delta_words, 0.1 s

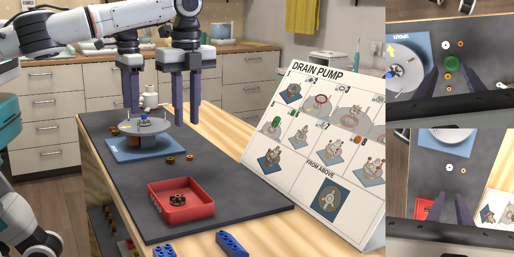R -16 268 861, 0 100 0, 89 0 46, 29. L -193 321 1169, 0 100 0, -46 0 89, 61. Camera 416, 0 32 95, 100 0 0

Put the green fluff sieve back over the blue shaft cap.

R right 0 L left 2 down 24 away 4 cw 3
